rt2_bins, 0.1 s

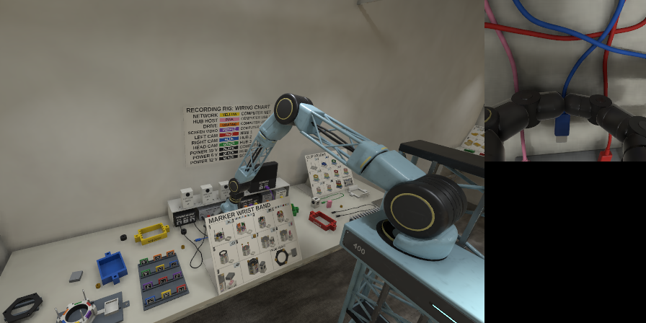R 265 -722 810, 16 -15 -98, 99 5 16, 0, tips 0 -13 158, 30 112 167, 0 7 161, -30 111 167. Base. Camera 704 221 1636, -44 -81 -39, -89 46 5

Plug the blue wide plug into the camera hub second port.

0 128 128 128 128 128 128 230 128 126 128 128 131 126 128 131 128 128 130 126 128 128 128
